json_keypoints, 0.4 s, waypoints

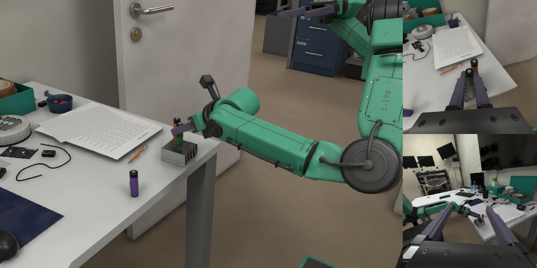R 344 -76 346, 38 92 -7, 90 -38 -22, 80. L 506 200 83, 80 -22 -57, -27 -96 0, 17. Camera 0 953 550, 45 -76 -47, -85 -52 4
{"right": {"points": [298.7, -187.1, 354.6, 299.2, -57.1, 356.9, 389.0, -95.6, 335.4]}, "left": {"points": [410.3, 226.2, 150.7, 500.8, 182.2, 82.7, 510.7, 217.7, 82.9]}}

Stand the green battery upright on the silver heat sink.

{"right": {"points": [299.0, -187.1, 354.6, 299.5, -57.2, 356.9, 389.3, -95.6, 335.4]}, "left": {"points": [410.9, 226.7, 149.2, 498.6, 173.6, 80.8, 513.5, 227.3, 81.0]}}
